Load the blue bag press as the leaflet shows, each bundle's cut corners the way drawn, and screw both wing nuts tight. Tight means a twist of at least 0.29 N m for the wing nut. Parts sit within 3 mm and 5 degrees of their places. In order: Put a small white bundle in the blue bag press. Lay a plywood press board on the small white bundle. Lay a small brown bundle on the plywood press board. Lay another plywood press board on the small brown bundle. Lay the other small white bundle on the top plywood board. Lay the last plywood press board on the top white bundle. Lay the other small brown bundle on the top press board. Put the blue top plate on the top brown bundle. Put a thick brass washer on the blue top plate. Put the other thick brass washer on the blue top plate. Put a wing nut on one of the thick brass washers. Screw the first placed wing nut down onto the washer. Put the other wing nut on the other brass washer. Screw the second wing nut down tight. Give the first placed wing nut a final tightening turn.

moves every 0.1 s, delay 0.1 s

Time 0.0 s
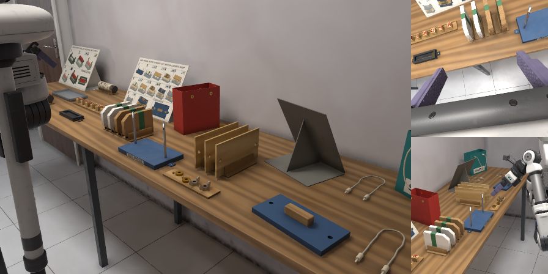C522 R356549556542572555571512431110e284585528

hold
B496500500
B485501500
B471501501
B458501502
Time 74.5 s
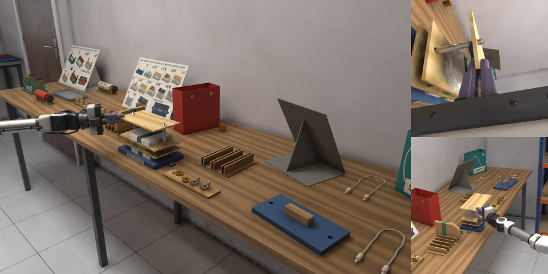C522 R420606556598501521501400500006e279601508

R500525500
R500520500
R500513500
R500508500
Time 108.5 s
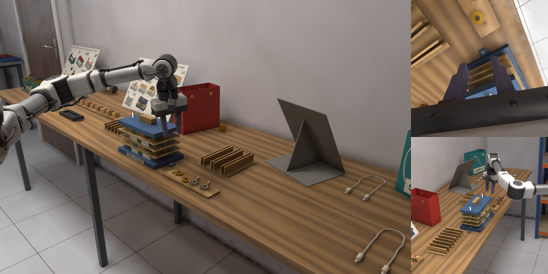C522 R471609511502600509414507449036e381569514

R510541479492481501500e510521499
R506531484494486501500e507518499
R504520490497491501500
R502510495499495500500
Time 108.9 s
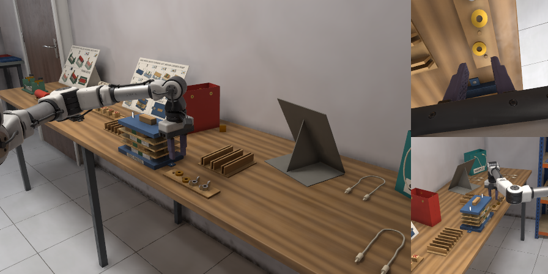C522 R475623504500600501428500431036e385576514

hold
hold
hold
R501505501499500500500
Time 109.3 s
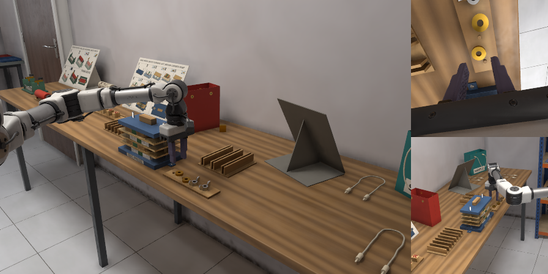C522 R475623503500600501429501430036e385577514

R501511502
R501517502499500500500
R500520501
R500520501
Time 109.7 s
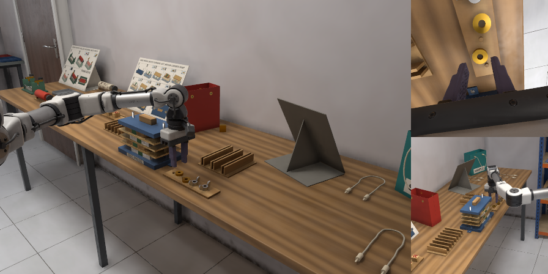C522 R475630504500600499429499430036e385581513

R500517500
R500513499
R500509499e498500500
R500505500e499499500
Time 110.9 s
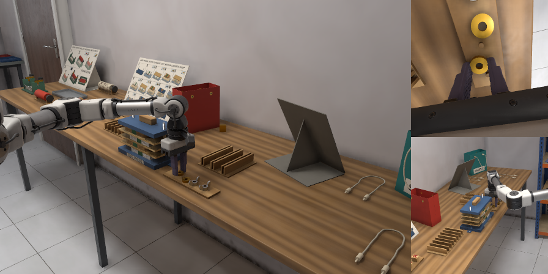C522 R475636504500600499429500430025e385583513

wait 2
R500496500
R500490500
R499481501
R498472502501499500500
R496461504501497500500e498477502
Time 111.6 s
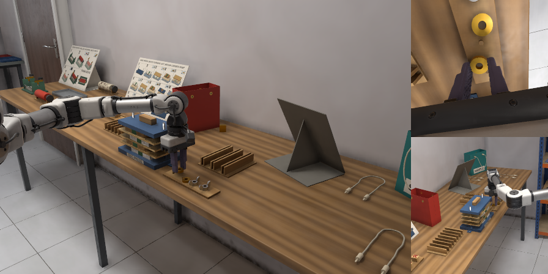C522 R475630504500600500429500429025e385580513

R493454507501496500500
R491449510502495500500e494463500
R489448512502494501500e489457499
R485451516502495501500e486454497
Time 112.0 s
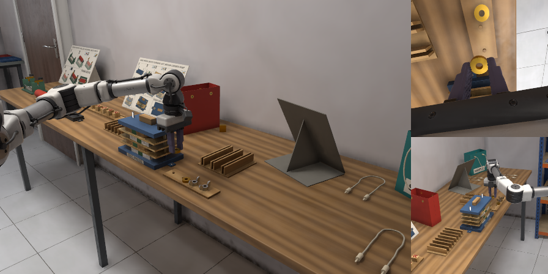C522 R472610507500600502434502425025e382565514

R482458522502497500500e482459496
R477468531501500501500e479474497
R473476537500503501500e477487499
R470483542499506501500e479496501
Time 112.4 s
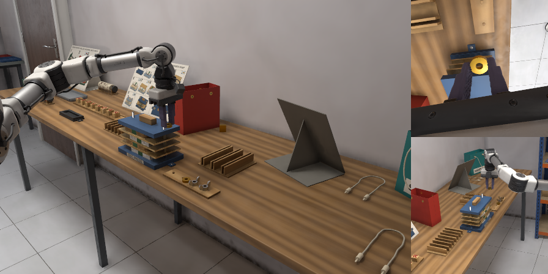C522 R463594518499600504436503423025e373553512

R468486544499507501500e479495500
R467487545500506502500e480484496
R467487545500506502500e483483495
R468487544500506501500e487493498
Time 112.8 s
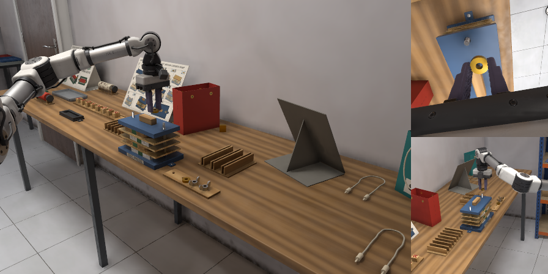C522 R449587537497600503429500429025e365548511

R469492543500505501500e491499500
R471499539499503500500e491501500
R474506534
R476514530500499499500
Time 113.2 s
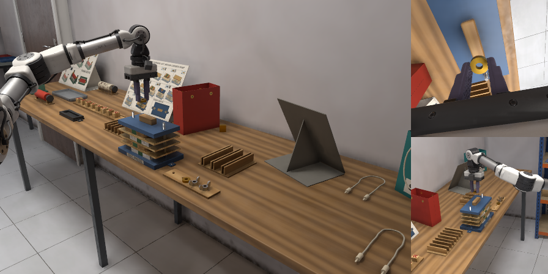C522 R436585554497600501425498434025e360549511

R478519526499497498500
R481520522499496498500
R484518518499496498500
R489513512
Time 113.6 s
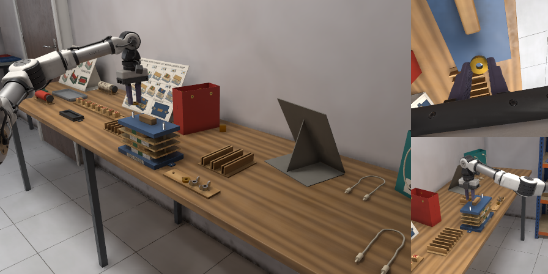C522 R427592565499600500428499431025e356555513

R492508508e496501500
R496503504500499500500
hold
hold
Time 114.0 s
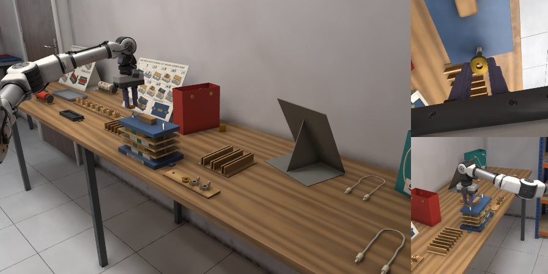C522 R424595568500600499429499429025e355555513

R500500500
hold
R501500499
R502500497
R503501496
R502501495
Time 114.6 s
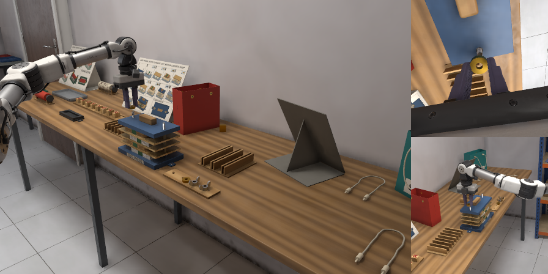C522 R425596567500600499429500429025e355556513

R502501496
R502502497
R502503498
R501504499
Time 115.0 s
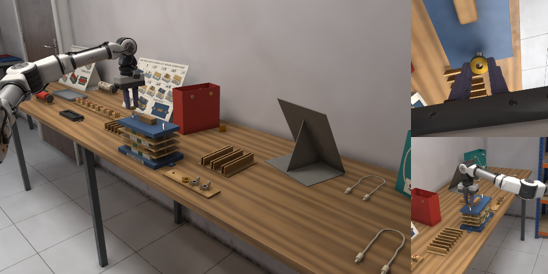C522 R426596566500600499429500429025e354556513

R500505499
R499506500
R499506500
R500505500
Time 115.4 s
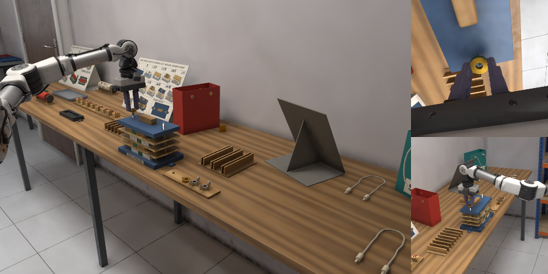C522 R426599566500600499429500429025e354557513

R500505500
R500505500
R500505500
R500505500
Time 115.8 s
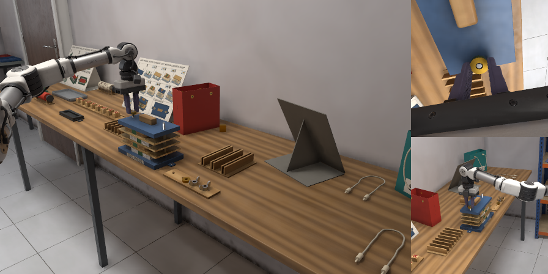C522 R426601566500600499429500430025e354559513

R500506500
R500506500
R500505500
R500505500
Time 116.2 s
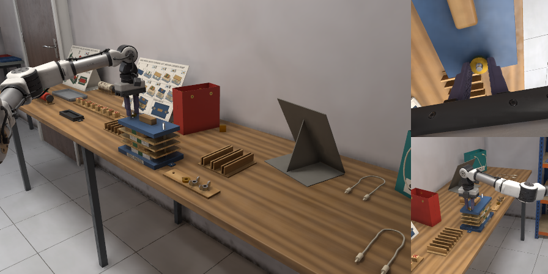C522 R426603566500600499429500430025e353560513

R500504500
hold
R500501500
hold
hold
R500501500500500500515
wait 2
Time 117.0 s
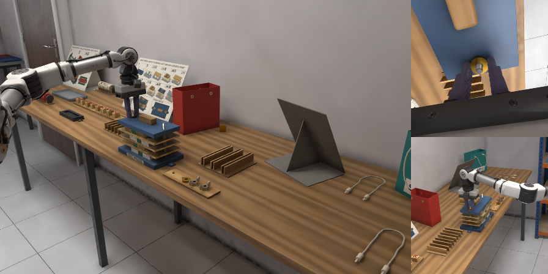C522 R426604566500600499429500430025e353560513

hold
hold
hold
R500497500
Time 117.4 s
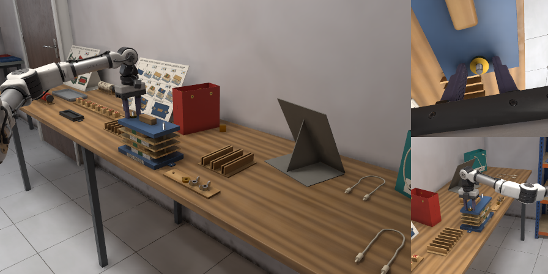C522 R426605566500600499429499430040e353561513

R500493500
R501486499
R503479497e504486498
R508473493501501501496
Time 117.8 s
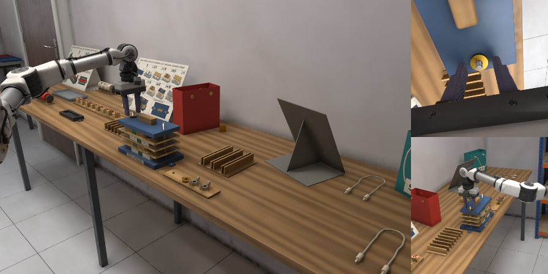C522 R426599565500600499429500430040e354557513

R514468487502501502500
R522468479502501503500
R528470473502502504506
R532473470502503505500e526480495
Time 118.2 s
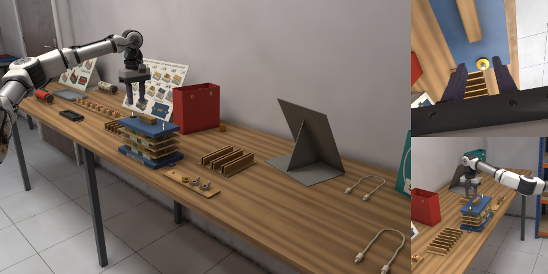C522 R435586557496600502428499431036e361550512

R533477468502504504500e527481495
R533486466501505503500e524488496
R532497465500507501500e520496498
R531509464499509499500e514502500
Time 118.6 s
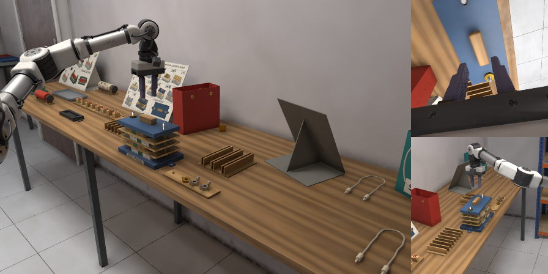C522 R449580543492600505423497436036e371544510

R530520462498512498500
R530526461497513497500
R530529461497513496500
R530529461497513496500e514516503
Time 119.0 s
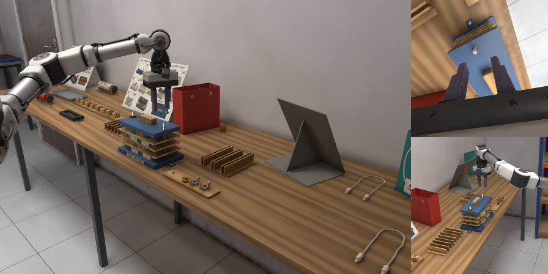C522 R462590526496600503412498452036e376550512

R529529461497513497500e516516502
R527531462498512497500e517516501
R525533463499510498500
R520535464500507499500
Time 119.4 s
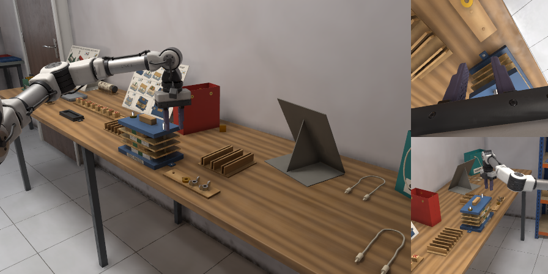C522 R474603510500600500405500468036e384557512

R517537464500505500500
R513538468501503500500
R511534472501502500500e515512498
R508526478
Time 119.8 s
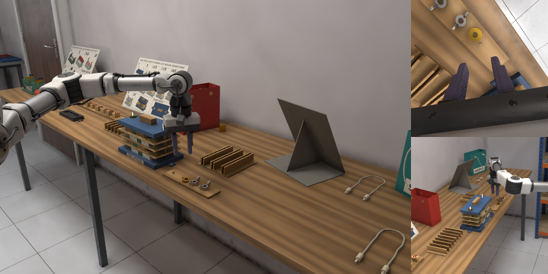C522 R480619496500600501404500473036e390564512

R505517485500501500500
R502510492
R501504497
hold
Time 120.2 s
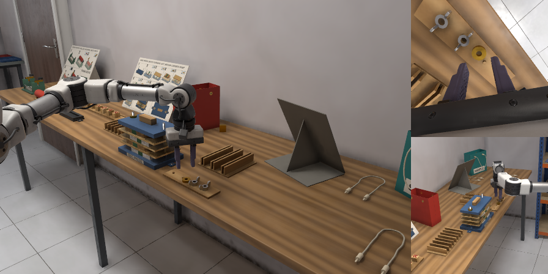C522 R481624492500600502403500474036e393566511

hold
hold
R500505501
R500510502499500501500
R501516502498500501500
